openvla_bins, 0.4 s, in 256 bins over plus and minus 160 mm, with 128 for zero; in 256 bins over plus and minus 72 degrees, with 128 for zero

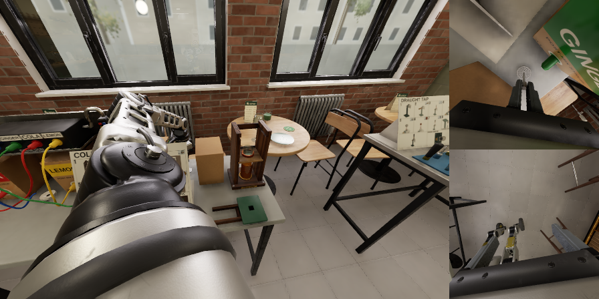R 397 336 -16, 0 81 58, 50 50 -71, 110. L -206 52 796, 0 81 58, -63 -45 63, 11. Base. Head 60 35. Camera 589, 0 -81 -58

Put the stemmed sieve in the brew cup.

128 128 128 128 128 128 255 128 96 106 128 128 128 1 128 128 128 128 128
